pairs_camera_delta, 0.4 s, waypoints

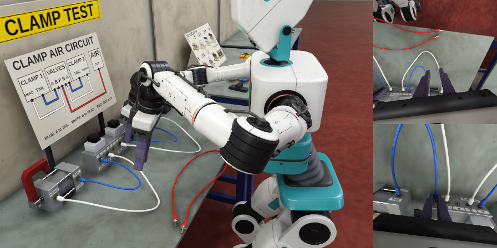R -227 55 1266, -26 79 56, -40 44 -80, 13. L -125 103 871, -20 85 48, -16 45 -88, 30. Base. Camera 677, -4 -89 -46

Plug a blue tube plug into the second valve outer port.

R: position x=+4 y=+0 z=-1 rotation rx=+0.2 ry=-0.4 rz=+0.8 grip=-13 | L: position x=+0 y=+0 z=+1 | base forward=+0 left=+0 turn_left=+0.0
